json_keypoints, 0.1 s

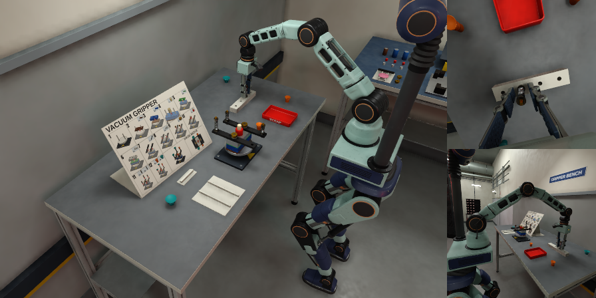R 640 -118 906, 0 0 -100, -1 100 0, 36. Base. Camera -103 1245 1857, 41 -63 -65, -84 -54 0
{"arm": {"points": [640.3, -117.8, 1026.3, 640.7, -145.7, 906.3, 640.0, -90.0, 906.3]}, "base": [0.0, 0.0, 0.000]}

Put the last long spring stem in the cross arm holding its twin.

{"arm": {"points": [640.2, -117.7, 1026.5, 640.4, -127.8, 906.5, 640.2, -107.8, 906.5]}, "base": [0.1, 0.0, 0.000]}
